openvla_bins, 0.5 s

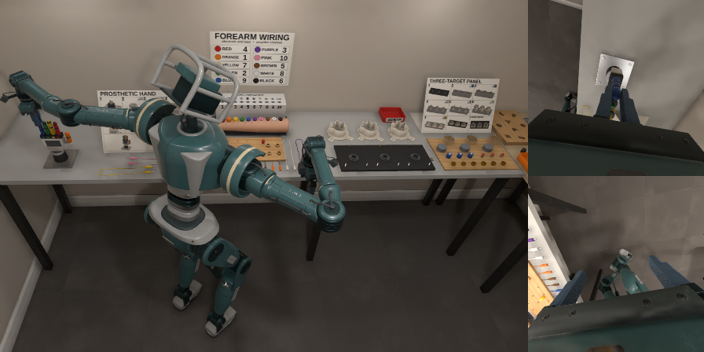R 169 37 1535, -6 71 70, 15 70 -69, 110. L -992 -238 1704, -6 71 70, -9 -71 70, 15. Base. Camera 2120, 6 -71 -71

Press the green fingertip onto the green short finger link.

128 128 128 128 128 128 255 128 127 127 128 128 128 62 128 128 128
